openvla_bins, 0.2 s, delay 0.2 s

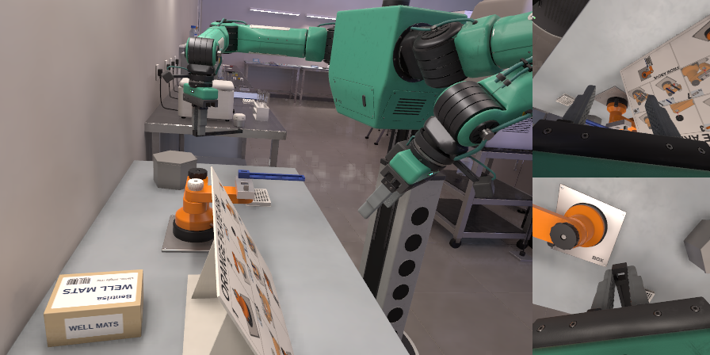R -189 -133 1057, -10 94 34, -63 -32 71, 19. L 197 48 664, -43 66 61, -70 19 -69, 70. Base. Camera 515, 9 -94 -34

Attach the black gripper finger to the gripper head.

145 138 108 126 142 134 0 128 128 128 128 128 128 161 128 128 128
